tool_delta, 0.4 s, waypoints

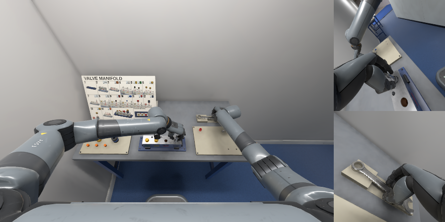R 350 737 523, 0 100 -1, 4 1 100, 26, tips 17 26 124, 25 68 125, 6 68 124, -13 40 67. L 54 660 323, -1 100 -1, -100 -1 -2, 20, tips 17 -28 124, 25 -66 125, 6 -65 124, -13 -41 66. Base. Head 0 52. Camera 752, 0 78 62, 100 0 0

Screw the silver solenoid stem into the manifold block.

R500500500500500500501t500500500i500500500m500500500r500500499 L502497499502499411499t500500500i500500500m500500500r500500499 B500500500 E500500
